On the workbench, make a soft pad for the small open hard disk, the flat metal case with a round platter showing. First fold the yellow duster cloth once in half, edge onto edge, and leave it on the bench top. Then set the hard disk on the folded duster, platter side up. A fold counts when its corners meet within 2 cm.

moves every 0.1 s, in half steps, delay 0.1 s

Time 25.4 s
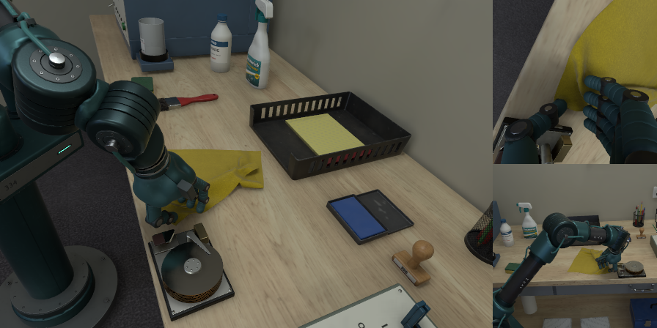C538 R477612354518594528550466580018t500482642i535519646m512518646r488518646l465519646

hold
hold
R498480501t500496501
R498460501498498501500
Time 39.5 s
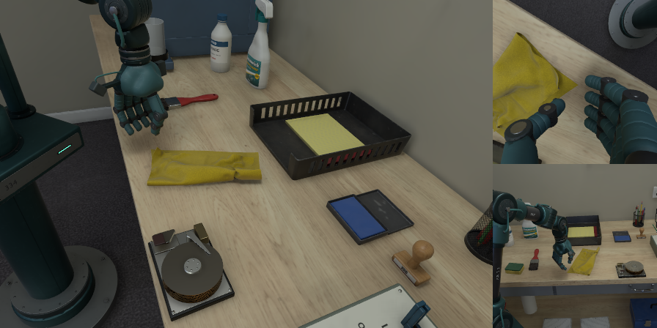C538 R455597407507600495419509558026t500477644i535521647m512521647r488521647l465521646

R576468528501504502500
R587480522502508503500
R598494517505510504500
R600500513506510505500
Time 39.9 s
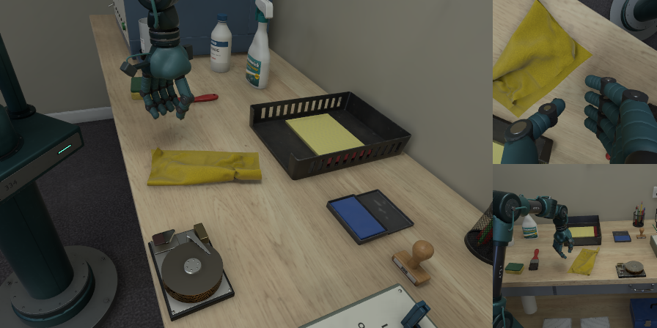C538 R471591413505600496421507561026t500477644i535521647m512521647r488521647l465521646

R600504507506510505500
R596504508504510505500
R579504505502508503500
R556504505502506503500
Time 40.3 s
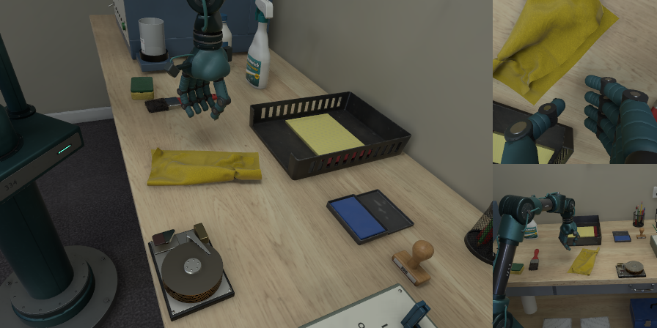C538 R490592415501600499425501566026t500477644i535521647m512521647r488521647l465521646

R531502502503504500500
hold
hold
hold
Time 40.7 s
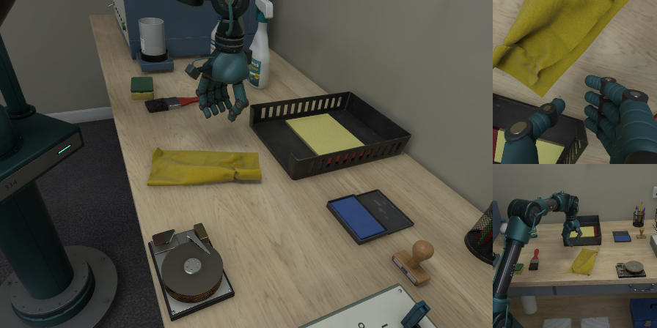C538 R496592415500600500427500568026t500477644i535521647m512521647r488521647l465521646

R512514486502500503500
R524530472505502506500
R534548459508504507500
R539552456509504508500
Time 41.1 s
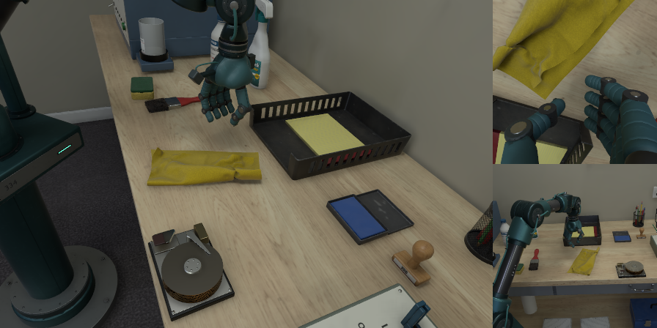C538 R499596412497600502427496568026t500477644i535521647m512521647r488521647l465521646

R540556453509504508500
R536554461509502508500
R525546474
R515540486
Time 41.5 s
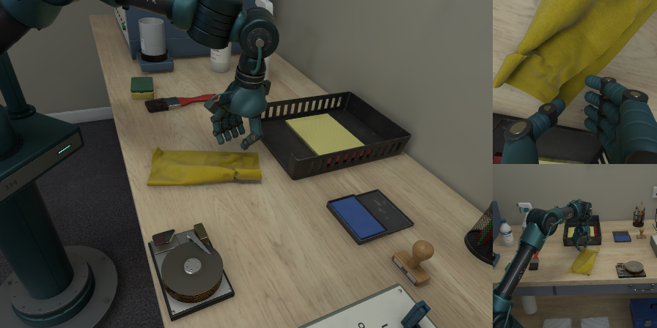C538 R506607404491599508429488570026t500477644i535521647m512521647r488521647l465521646

R508530497
R506528498
R504516499
hold
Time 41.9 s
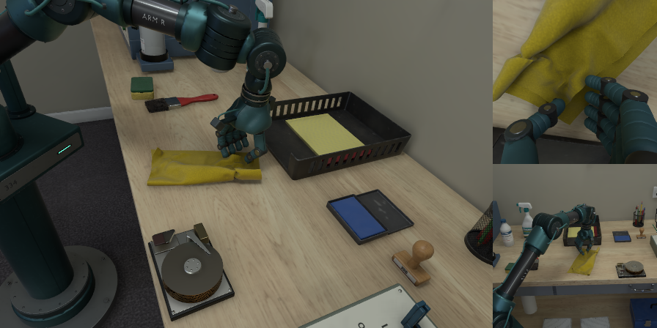C538 R508613403491599508429488570025t500478644i535521647m512521647r488521647l465521646

hold
Rt500498501
hold
R499504506t500497501
R501502512
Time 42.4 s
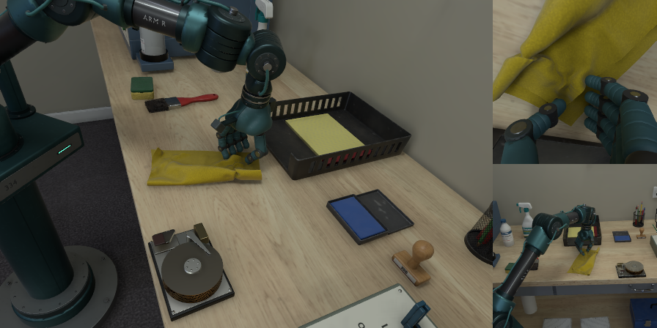C538 R508613403492599508429488570024t500478644i535521647m512521647r488521647l465521646

R502502516
R503502518t500497501
R503502518
R504504519t500498501
